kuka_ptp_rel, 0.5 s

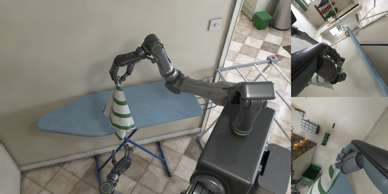R joints 55 25 113 63 -95 15, 654 -109 1399, 14 41 -90, 68 62 39, 0, tips 18 51 146, 25 68 149, 5 65 148, -15 61 144, -33 64 129. L joints 11 1 82 94 -77 -170, 591 17 991, 72 -69 -5, 68 72 -15, 48, tips 18 -23 148, 25 -89 149, 5 -88 149, -15 -90 145, -33 -92 130. Torso joints 919. Camera 76 652 2313, 33 -59 -74, -87 -50 1

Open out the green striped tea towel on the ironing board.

R: GRIP(0.1)
L: PTP_REL {A1 2.04, A2 -2.12, A3 -1.01, A4 -2.72, A5 0.96, A6 1.35}
L: GRIP(65.0)
L: SET_thumb({thumb_x -0.2, thumb_y 8.5, thumb_z 0.0})
L: SET_index({index_x 0.0, index_y -8.1, index_z 0.0})
L: SET_middle({middle_x -0.3, middle_y -9.8, middle_z 0.0})
L: SET_ring({ring_x 0.0, ring_y -8.3, ring_z 0.0})
L: SET_little({little_x -0.1, little_y -8.3, little_z 0.0})
